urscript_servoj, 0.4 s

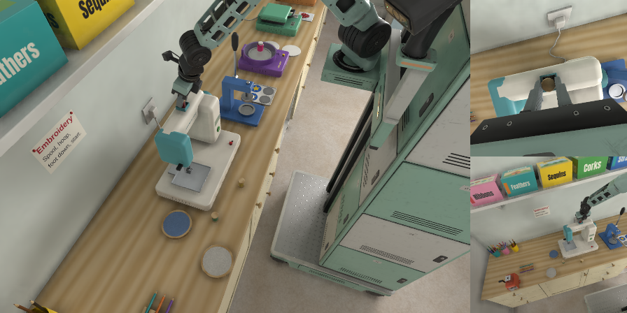R joints -43 42 -10 95 -10 28 45, 733 201 295, 34 0 -94, 0 -100 0, 25. Torso joints 780. Camera 313 839 966, 20 -57 -80, -94 -34 0
servoj([-0.7568, 0.7246, -0.1769, 1.6567, -0.1807, 0.4959, 0.7875])
rq_move(197)
set_torso([0.780])

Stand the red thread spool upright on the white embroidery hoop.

servoj([-0.7539, 0.7097, -0.1749, 1.6550, -0.1797, 0.5113, 0.7814])
rq_move(203)
